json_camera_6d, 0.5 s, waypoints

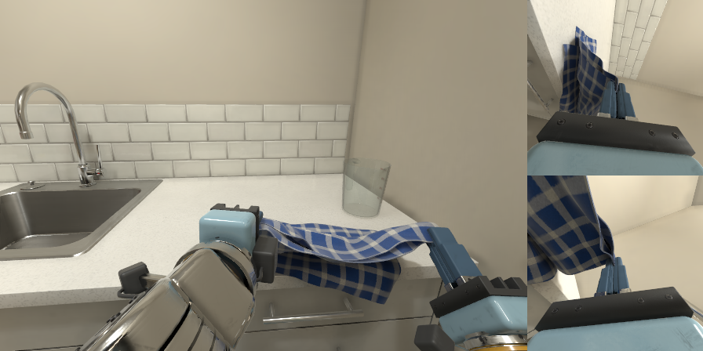R 259 93 335, 2 -71 71, 6 -70 -71, 3. L -17 67 328, 17 -15 97, 2 -99 -16, 6. Camera 1201, 0 -96 -29
{"right": {"position": [0.259, 0.093, 0.335], "rotation": [-0.998, -0.057, -0.026, 0.059, -0.704, -0.708], "gripper": 0.003}, "left": {"position": [-0.017, 0.067, 0.328], "rotation": [-0.986, -0.048, 0.161, 0.022, -0.987, -0.160], "gripper": 0.006}}

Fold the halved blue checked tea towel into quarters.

{"right": {"position": [0.258, 0.088, 0.334], "rotation": [-0.998, -0.052, -0.043, 0.067, -0.723, -0.687], "gripper": 0.002}, "left": {"position": [-0.019, 0.063, 0.328], "rotation": [-0.984, -0.051, 0.170, 0.023, -0.987, -0.159], "gripper": 0.003}}
